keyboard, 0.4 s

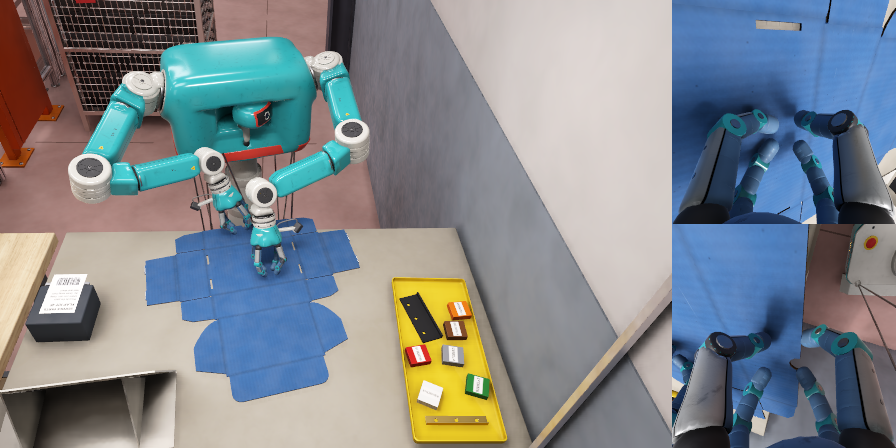R -210 1046 1047, 35 92 -20, 49 0 87, 38, tips 0 -25 123, 28 0 123, 0 26 123, -27 0 123. L -107 1044 885, 12 90 -43, 86 -31 -40, 25, tips 0 22 123, 16 0 121, 0 -16 121, -22 0 123. Base. Camera 1061, 5 70 72, 100 -7 0

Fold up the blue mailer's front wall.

R> r6 z5 thumb 0 -1 0 index -2 0 -1 L> z22 index 6 0 0 middle 0 -5 0
